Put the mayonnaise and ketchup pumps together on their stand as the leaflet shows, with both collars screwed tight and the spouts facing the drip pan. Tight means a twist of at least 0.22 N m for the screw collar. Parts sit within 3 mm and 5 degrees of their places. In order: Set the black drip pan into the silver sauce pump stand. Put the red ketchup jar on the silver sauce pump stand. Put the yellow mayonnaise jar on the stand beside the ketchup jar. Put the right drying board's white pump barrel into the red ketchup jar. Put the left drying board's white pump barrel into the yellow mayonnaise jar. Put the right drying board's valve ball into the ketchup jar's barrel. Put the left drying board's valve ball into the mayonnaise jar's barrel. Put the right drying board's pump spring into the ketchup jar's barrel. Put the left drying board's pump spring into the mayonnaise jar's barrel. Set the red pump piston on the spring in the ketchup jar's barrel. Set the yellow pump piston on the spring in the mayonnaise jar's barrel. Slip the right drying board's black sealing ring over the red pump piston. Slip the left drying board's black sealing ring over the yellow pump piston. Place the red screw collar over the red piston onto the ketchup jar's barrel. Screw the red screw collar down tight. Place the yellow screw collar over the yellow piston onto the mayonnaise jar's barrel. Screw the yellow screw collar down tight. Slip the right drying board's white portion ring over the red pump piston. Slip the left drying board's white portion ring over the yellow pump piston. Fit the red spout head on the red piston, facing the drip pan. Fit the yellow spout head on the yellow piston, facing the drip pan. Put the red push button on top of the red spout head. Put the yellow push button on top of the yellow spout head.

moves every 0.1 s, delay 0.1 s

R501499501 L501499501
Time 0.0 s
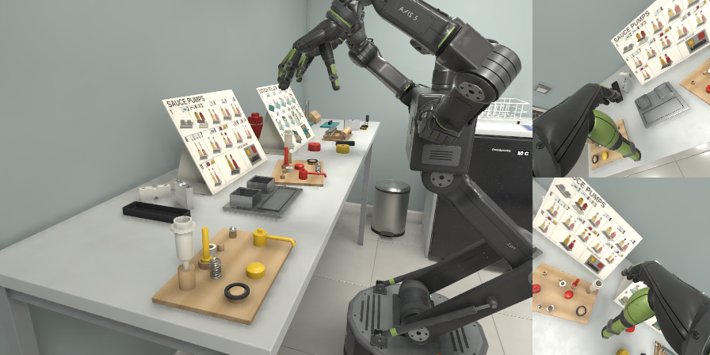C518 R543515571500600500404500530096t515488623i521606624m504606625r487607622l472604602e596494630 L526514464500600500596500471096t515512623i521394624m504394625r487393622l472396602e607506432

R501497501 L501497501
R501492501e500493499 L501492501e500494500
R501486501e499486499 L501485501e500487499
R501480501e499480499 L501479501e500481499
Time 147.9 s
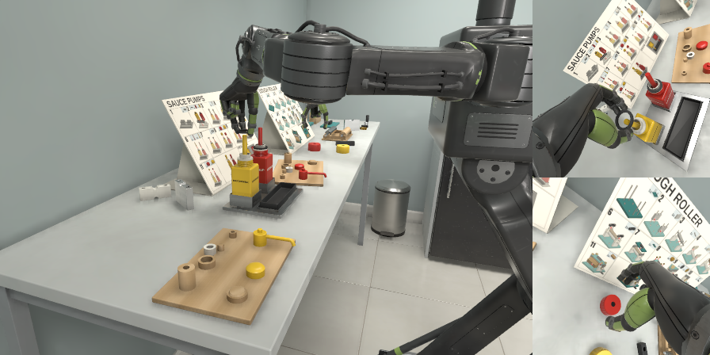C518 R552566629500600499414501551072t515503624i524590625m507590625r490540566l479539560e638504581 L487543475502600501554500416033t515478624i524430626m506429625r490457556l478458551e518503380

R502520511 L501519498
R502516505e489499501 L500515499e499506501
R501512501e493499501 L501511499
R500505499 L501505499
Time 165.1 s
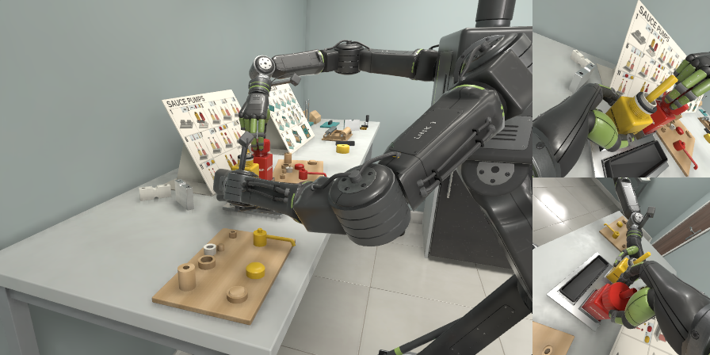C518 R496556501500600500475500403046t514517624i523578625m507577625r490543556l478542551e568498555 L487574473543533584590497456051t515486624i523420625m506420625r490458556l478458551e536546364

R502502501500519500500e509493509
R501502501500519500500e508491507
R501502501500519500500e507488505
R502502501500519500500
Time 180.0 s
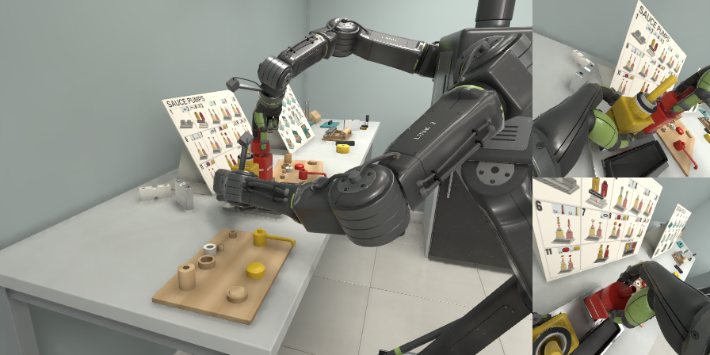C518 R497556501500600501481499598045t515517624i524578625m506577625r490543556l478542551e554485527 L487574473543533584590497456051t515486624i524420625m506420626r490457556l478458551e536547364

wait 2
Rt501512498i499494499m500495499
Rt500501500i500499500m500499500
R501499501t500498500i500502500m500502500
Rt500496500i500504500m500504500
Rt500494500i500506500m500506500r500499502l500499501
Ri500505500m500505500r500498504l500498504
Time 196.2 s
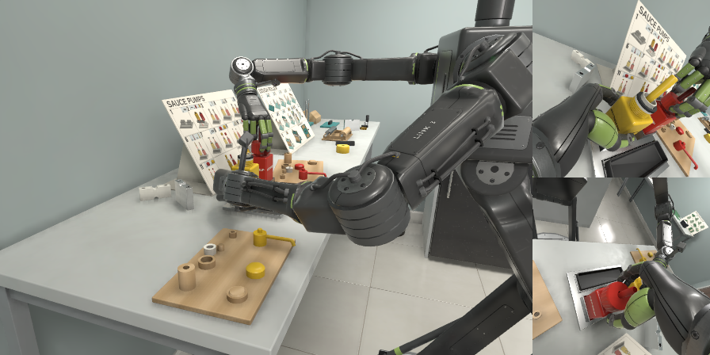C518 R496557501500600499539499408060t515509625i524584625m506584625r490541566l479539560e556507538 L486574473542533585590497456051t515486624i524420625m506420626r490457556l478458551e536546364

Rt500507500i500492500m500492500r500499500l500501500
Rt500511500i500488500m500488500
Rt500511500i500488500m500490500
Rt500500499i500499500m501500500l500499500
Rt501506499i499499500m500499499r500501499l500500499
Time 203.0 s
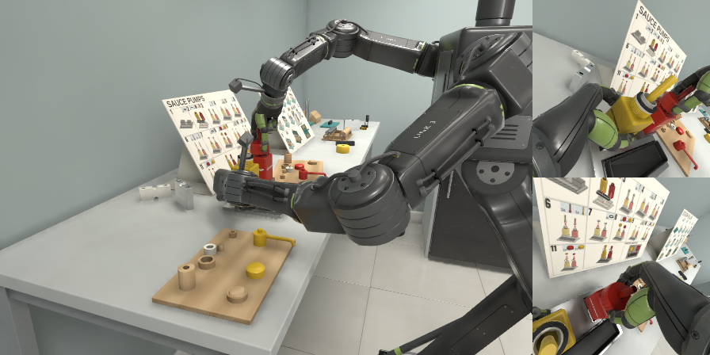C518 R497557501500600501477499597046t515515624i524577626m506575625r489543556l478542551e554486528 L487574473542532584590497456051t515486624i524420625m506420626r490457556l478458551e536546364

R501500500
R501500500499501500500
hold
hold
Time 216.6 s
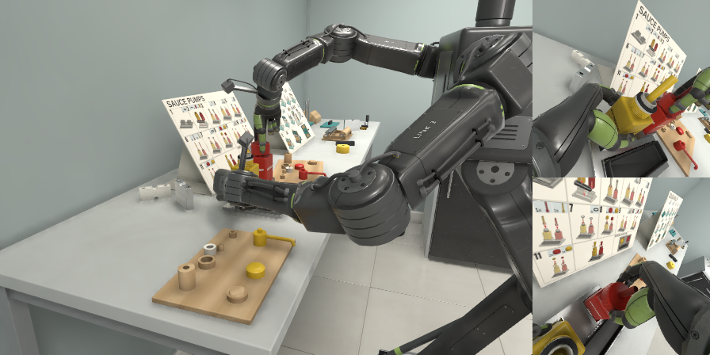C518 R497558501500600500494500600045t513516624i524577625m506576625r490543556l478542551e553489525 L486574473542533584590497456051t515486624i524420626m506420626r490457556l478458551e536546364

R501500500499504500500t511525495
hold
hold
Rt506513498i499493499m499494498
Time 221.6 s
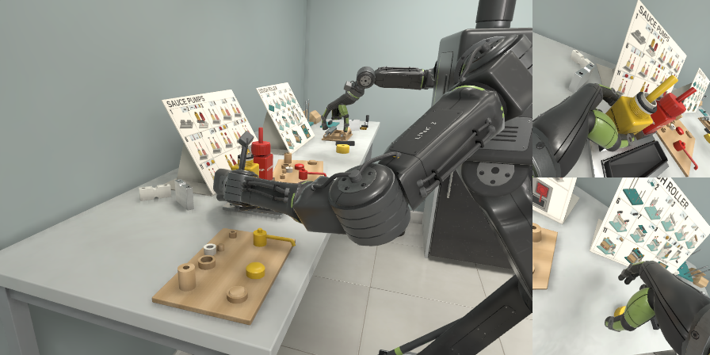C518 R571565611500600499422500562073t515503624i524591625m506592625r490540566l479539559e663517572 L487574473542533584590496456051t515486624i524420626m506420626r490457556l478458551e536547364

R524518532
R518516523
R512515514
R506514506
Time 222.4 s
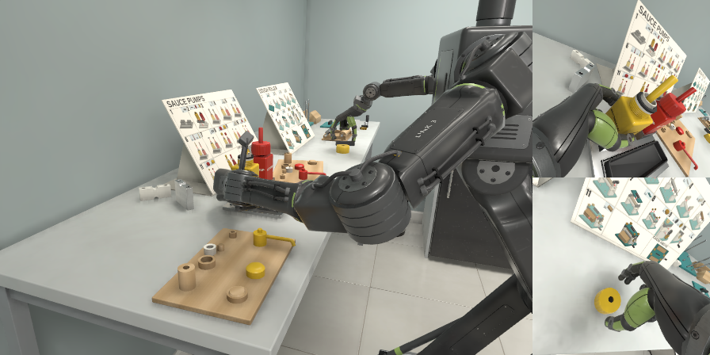C518 R582578626500600500420500560073t515503624i524591625m506592625r490540566l479539559e665517571 L487574474543533584590496456051t515486624i524420626m506420626r490457556l478458551e536546365

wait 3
R499498498
R499498497
hold
Lt502479496m500512497
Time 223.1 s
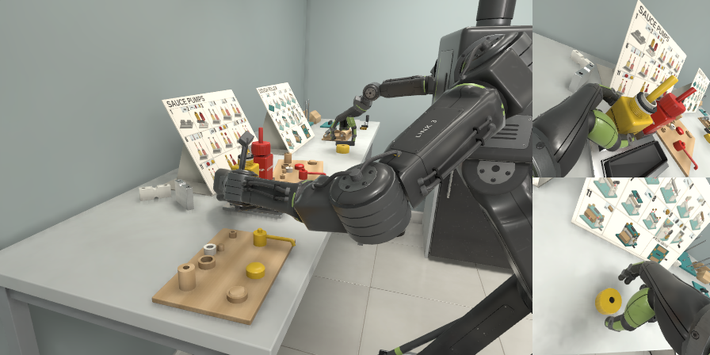C518 R582578626500600500420500560073t515503624i524591625m506592625r490540566l479539559e665517571 L487574474543533584590496456051t515486624i524420626m506420626r490457556l478458551e536546365

R501498499
hold
R501502499e499504500
R501507499t500501500e499503500
R502511499i500499500m500498500e498499501
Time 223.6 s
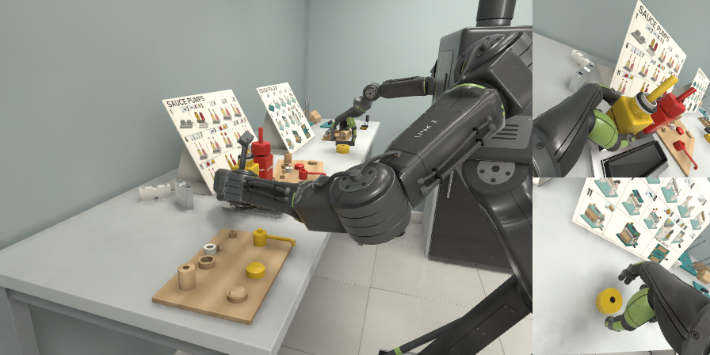C518 R582579626500600500420500560073t515503624i524591625m506592625r490540566l479539559e664518571 L487574474543533584590496456051t515485624i524420626m507419626r490457556l478458551e536546365

R501511499t500503500i500497500m500497500e497495502
R501510499t500505500e497494503
R502510499t500503500i500496500m500497500e497494503
R502508499t500505500m500497500e496495503
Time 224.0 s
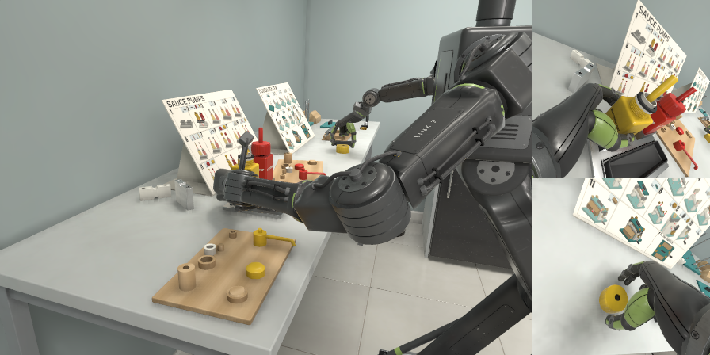C518 R582585626500600500420500560066t515507624i524588625m506589625r490540566l479539559e663516572 L487574474543533584590496456051t515486624i524420626m507420625r490457556l478458551e536547364

R500506499t499500500m500498500e496494503
R501504499e497496502
Rt500499500
hold
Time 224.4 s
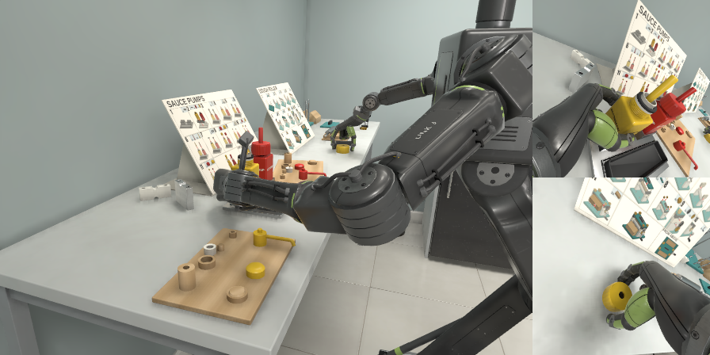C518 R582587626500600500420500560064t515507624i524586625m506587625r490540566l479539559e662514573 L487574474543533584590497456051t515486624i524420626m507419625r490457556l478458551e536547364

Rt500505500i500495500m500495500
Rt500512500i500488500m500488500
Rt500512500i500488500m500488500
Rt500511500i500488500m500488500
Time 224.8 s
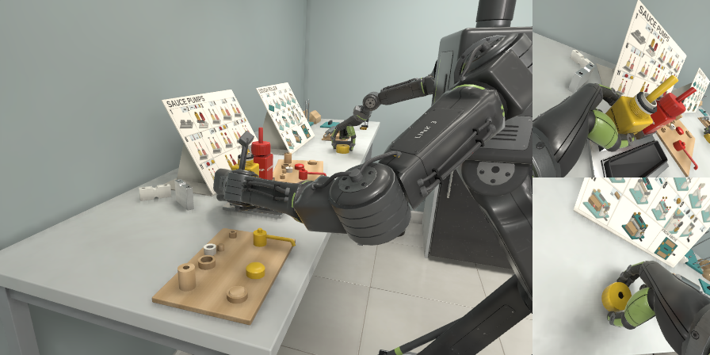C518 R582587626500600500420500560048t515514624i524578626m506578625r490540566l479539559e662514573 L487574474542533584590496456051t515486624i524420626m507419625r490457556l478458551e536547364

Rt500502500i500499500m500500499
Rt501510499i499497499m500499499r500500498l500500498
Rt501517497i499495499m500496498r500500497
R500499499t501518497i499492499m500494499l501500497
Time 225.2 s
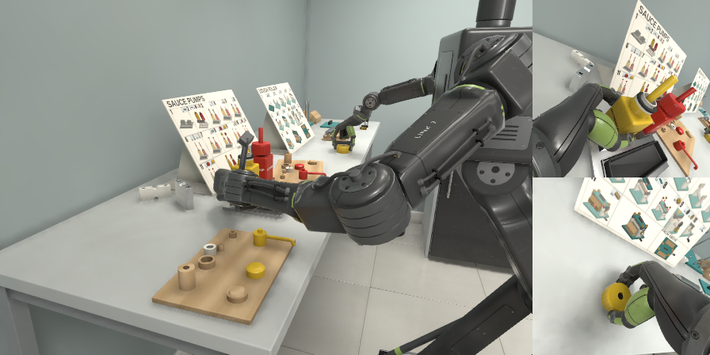C518 R582587626500600500420500560047t515515624i524578625m506578625r490540564l479539558e662514573 L487574474542533584590496456051t515486624i524420626m507419625r490457556l478458551e536547364

Rt501518497i499489499m500491498r500500497l501501497
Rm500490498r500500497
Rl501501498 Lt503479497i498511499
Ri499489498r500500497l500500498
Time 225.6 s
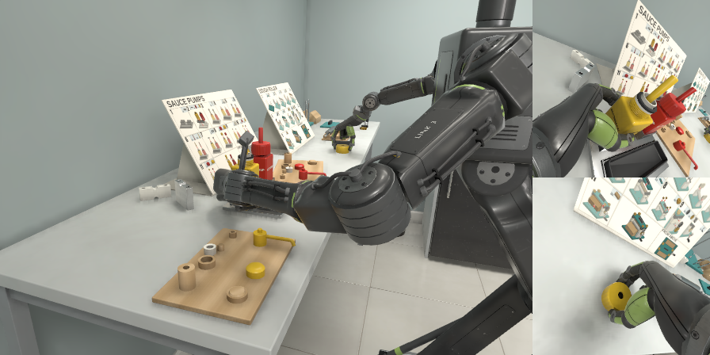C518 R582587626500600500420500560046t515516624i524578626m506577625r490540561l479540555e662514573 L487574474543533584590496456051t515486624i524420626m507419625r490457556l478458551e536547364

hold
R501498499r500501497l500500498
R501493499
R500486499e502495499
R500480499m500492498r500501498l500501499e503495499
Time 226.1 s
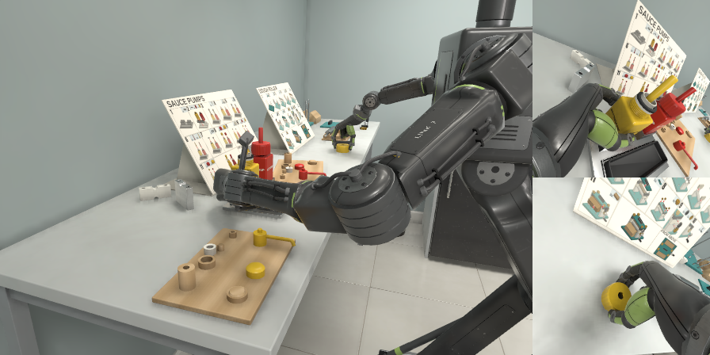C518 R582586626500600500420500560046t515516624i524577625m506577625r490541558l479540552e662514573 L487574474543533584590497456051t515486624i523420626m507420625r490457556l478458551e536547364

R500478499
R501479499
R501481500
R501489499r500501499l500501499
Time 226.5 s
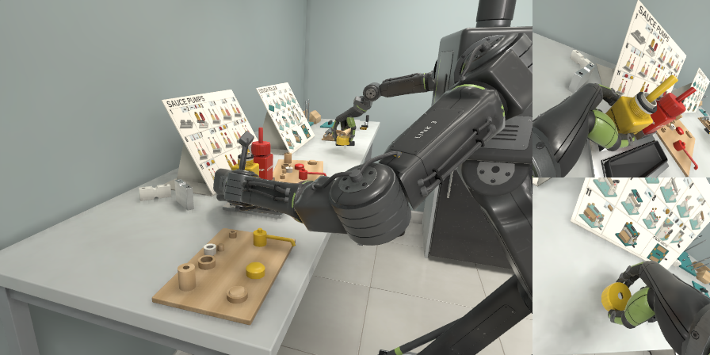C518 R582577627500600500420500560046t515516624i524577625m506577625r490542556l478541552e664513572 L487574474542533584590497456051t516486624i523420626m507420625r490457556l478458551e536547365

hold
hold
hold
R497495494500498500500
R494490488500496500500
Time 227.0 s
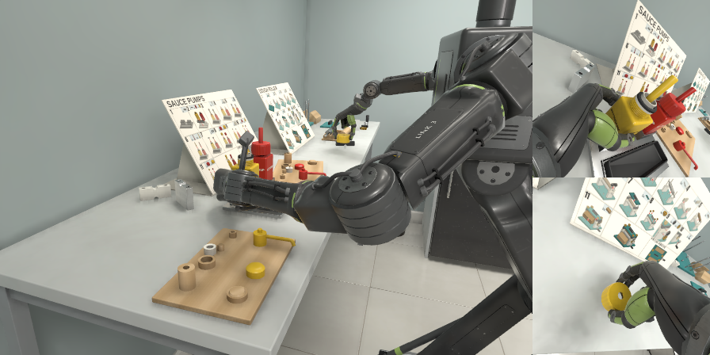C518 R582576626500600500420500560046t515516624i524577625m506577625r490543556l478542551e665513572 L487574474542533584590497456051t516486624i523420626m507420625r490457556l478458551e536547365

R489484481500493500500
R485479476500490500500
R480474471500487501500
R478471467500486501500 Lt501479496i500510499m499512498
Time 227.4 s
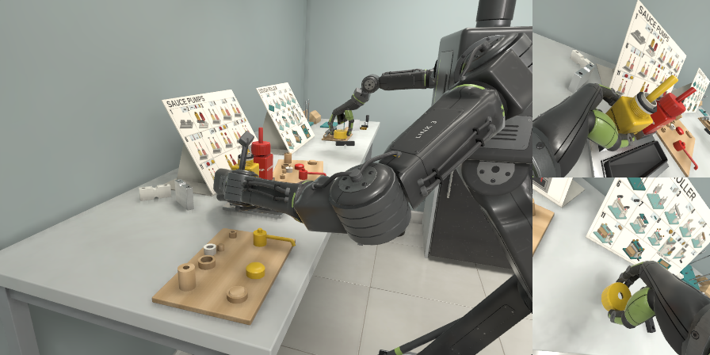C518 R575568616500600500412500548046t515516624i524577625m506577625r490543556l478542551e665513572 L487574474542533584590497456051t516486624i523420626m507420625r490457556l478458551e536547365

R477470465500486500500
R477471465500485500500e490499505
R478472463500485500500e488499506
R478473462500485500500e486496507
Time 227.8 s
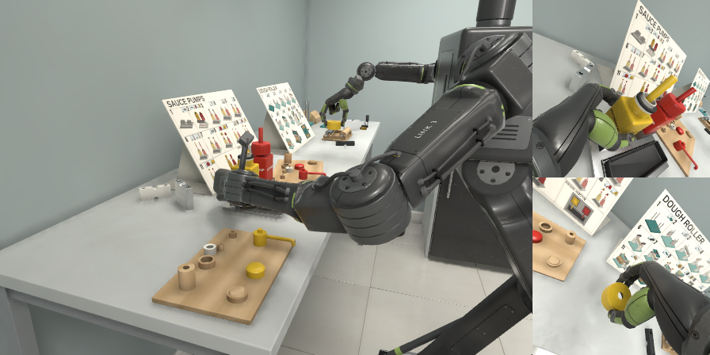C518 R565556602500600501404499527046t515516624i524577625m506577625r490543556l478542551e661512574 L487574474542533584590497456051t515486624i523420626m506420626r490457556l478458551e536547365

R478475461499485500500
R476476460499484500500
R477480459500483500500
R478484458500483500500
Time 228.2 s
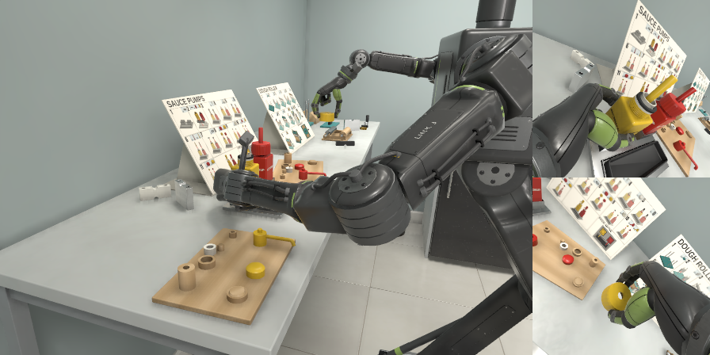C518 R556547587500600500400500507046t515516624i524577625m506577625r490543556l478542551e655510577 L487574474542533584590496456051t515486624i523420626m506419626r490457556l478458551e536547364

R479485457500483500500
R478486456500483500500
R478487456500483500500
R478487457499482500500e470484505
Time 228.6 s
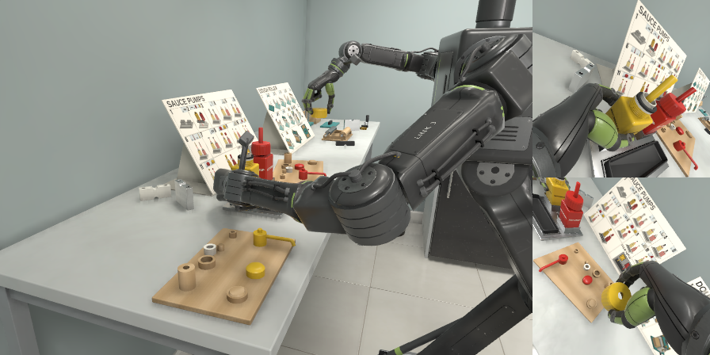C518 R546541569500600501402500482046t515516624i524577625m506577625r490543556l478542551e645505580 L487574474542533584590497456051t515486624i523420626m506420626r490457556l478458551e536547364

R478487457499482501500t502518497e468482503
R478487458500483501500
R479488458500483500500
R478487457499483500500
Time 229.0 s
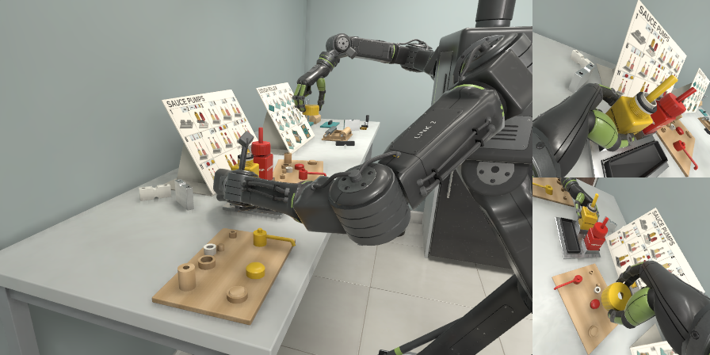C518 R535536549500600500412500453046t515516624i524577625m506577625r490543556l478542551e627496581 L487574473542533584590497456051t515486624i523420626m506419626r490457556l478458551e536547364

R478489458499483500500
R478489457500482501500
R477492458500483501500e457486490
R476494458500483501500e456487486
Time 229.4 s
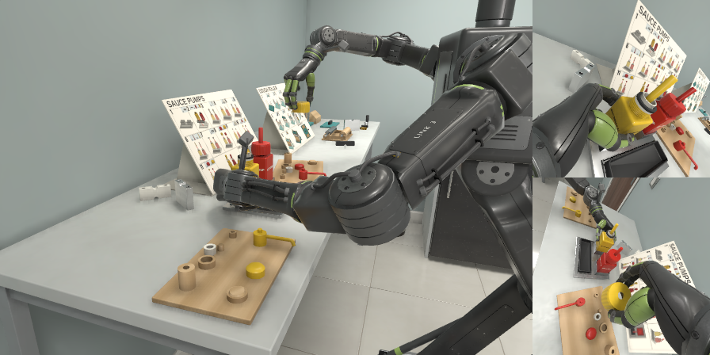C518 R524532531500600500426500432046t515516624i524577625m506577625r490543556l478542551e610491579 L487574473542533584590497456051t515486624i523420626m506419626r490457556l478458551e536546364

R477495461500483500500e457492485
R480496466500483500500e460497484
R480496469500483501500e462498482
R480499469500483501500e462501480
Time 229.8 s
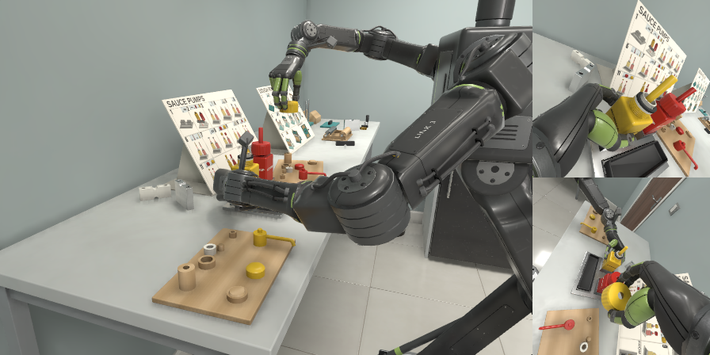C518 R514531516500600500446500416046t515516624i524577625m506577625r490543556l478542551e592488571 L486574473543533584590497456051t515486624i524420626m506420626r490457556l478458551e536547364

R480498469500483501500e461502477
R480499469500482500500e461503474
R480501470500483500500e462504472
R479501470500483501500e463505469
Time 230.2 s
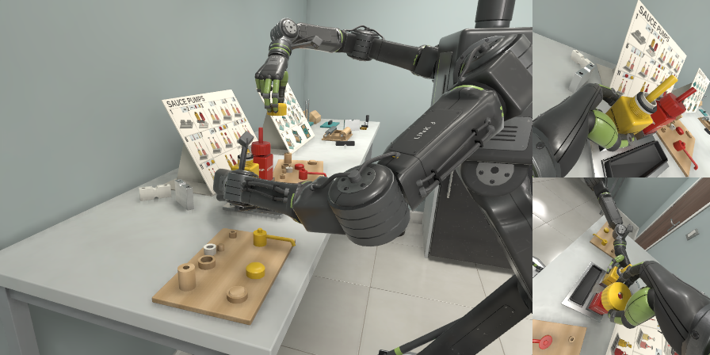C518 R505531503500600500470500405046t515516624i524577625m506576625r490543556l478542551e576489561 L486574473542533584590497456051t515486624i524420626m506419626r490457556l478458551e536546364

R480501471500483501500e465506466
R481502471500483500500e466507462
R481500471500483500500e467506457
R480500471500483501500e469505451
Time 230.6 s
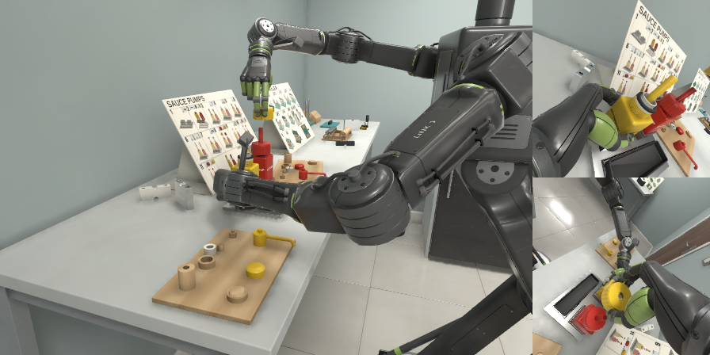C518 R496532490500600500495500400046t515516624i524577625m506576625r490543556l478542551e561491545 L486574473542533584590497456051t515486624i524420626m506419626r490457556l478458551e536546364

R482501473500484501500e473505449
R485501475500486501500e477505450
R489505478500492501500
R493511480
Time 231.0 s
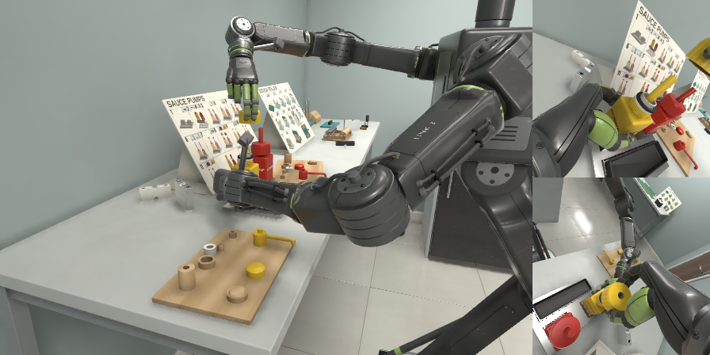C518 R489533480499600500515500401046t515516624i524577625m506576625r490543556l478542551e553492530 L486574473542533584590497456051t515486624i524420626m506419626r490457556l478458551e536546364

R496512487
R499509493
R501505498
R502501500
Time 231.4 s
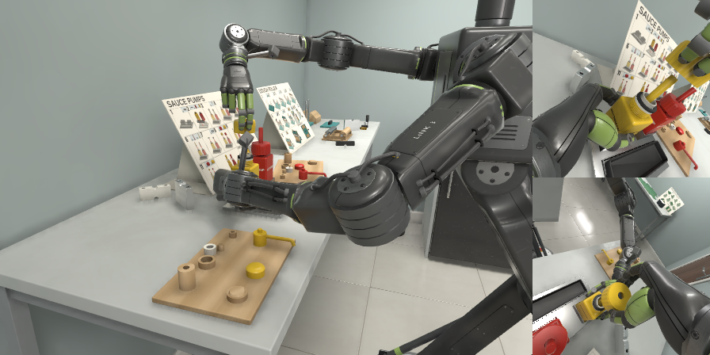C518 R487538475499600500515500401046t515516624i524577625m506576625r490543556l478542551e551496522 L486574473542532585590497456051t515486624i524420626m506419626r490457556l478458551e536546364

hold
R502499501500499500500
hold
R502499500500500500500
hold
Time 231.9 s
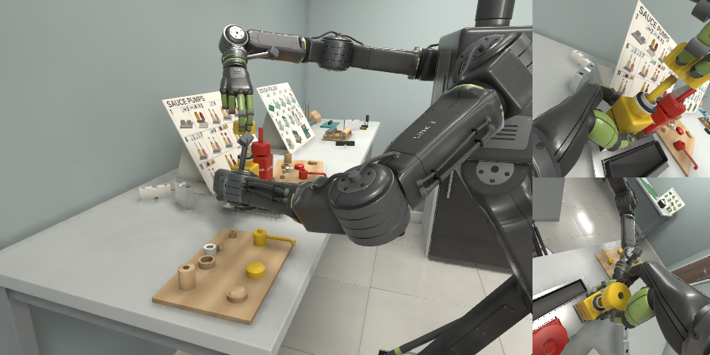C518 R486538475499600500516500401046t515516624i524577625m506576625r490543556l478542551e550496521 L486574473542532585590497456051t515486624i524420626m506419626r490457556l478458551e536546364

R503503500
R503508500
R503510501
R503510501
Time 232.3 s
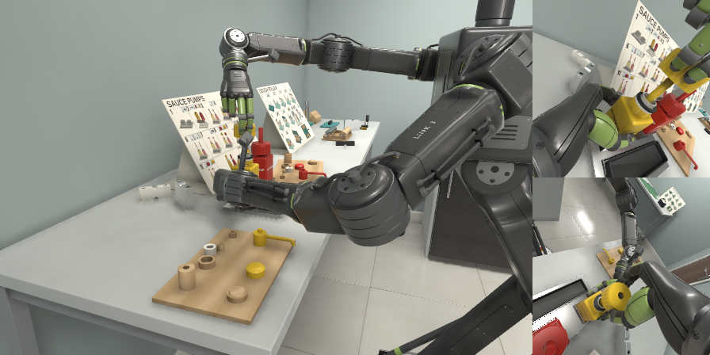C518 R487540474499600500515500401046t515516624i524577625m506576625r490543556l478542551e550497522 L486574473542532585590497456051t515486624i524420626m506419626r490457556l478458551e536546364

R502510500
R502509500
R502506501
R502504501
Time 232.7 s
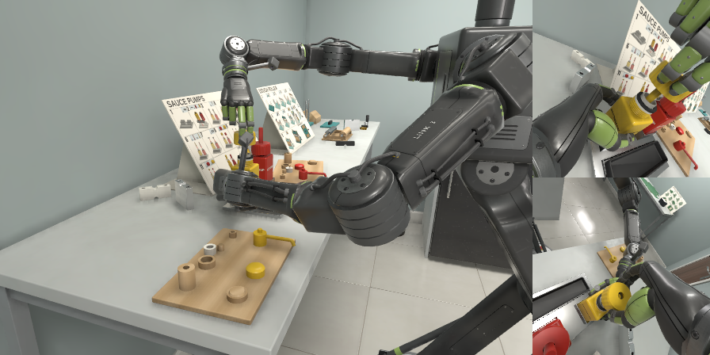C518 R487545474499600500515500401046t515516624i524577625m506576625r490543556l478542551e550500523 L486574473542532585590497456051t515486624i524420626m506419626r490457556l478458551e536546364

R502503501
R502503500t500518497
R502503500
R502504500
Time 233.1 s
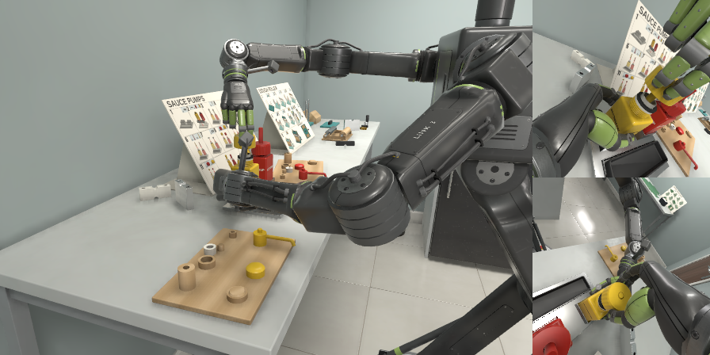C518 R487547474499600500515500401046t515516624i524577625m506577625r490543556l478542551e550501523 L486574473542532585590497456051t515486624i524420626m506419626r490457556l478458551e536546364

R502506501
R502507501
R503508501
R503507501
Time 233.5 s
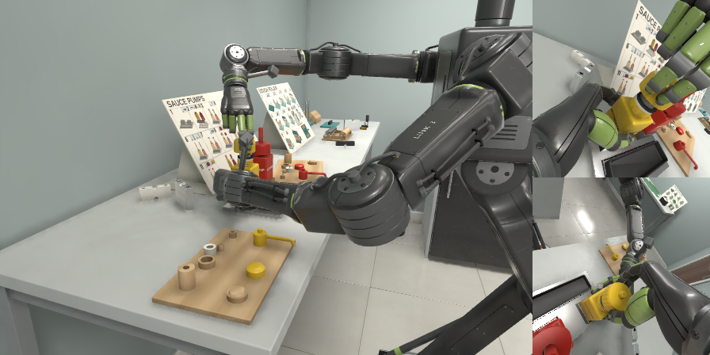C518 R487550474499600500515500401046t515516624i524577625m506577625r490543556l478542551e550503523 L486574473542532585590497456051t515486624i524420626m506419626r490457556l478458551e536546364

R503504501e498500497
hold
R502498500
hold
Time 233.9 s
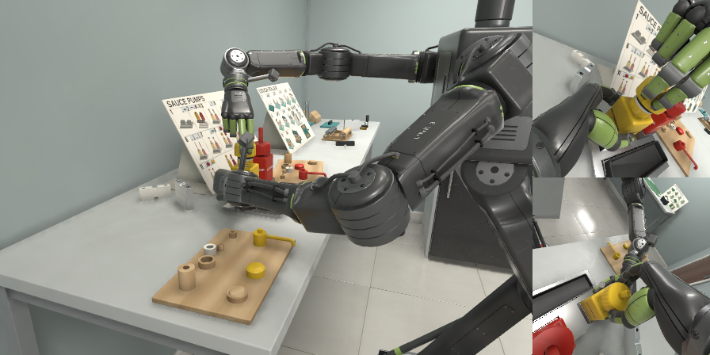C518 R487552474499600500515500401046t515516624i524577625m506577625r490543556l478542551e550503523 L486574473542532585590497456051t515486624i524420626m506419626r490457556l478458551e536546364

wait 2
R503499502
hold
R503499502
Rt502518497
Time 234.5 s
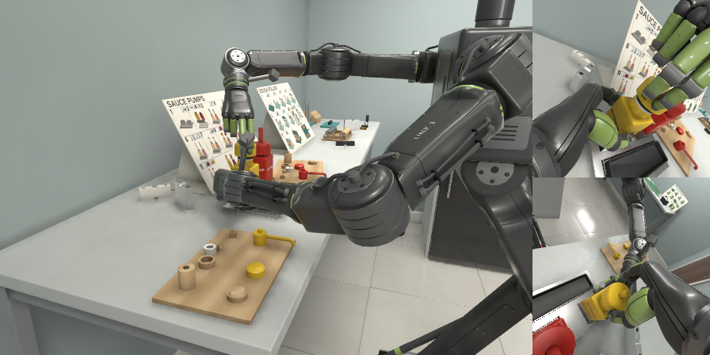C518 R487552475499600500515500401046t515516624i524577625m506577625r490543556l478542551e550503524 L486574473542532585590497456051t515486624i524420626m506419626r490457556l478458551e536546364

hold
hold
hold
R501500500
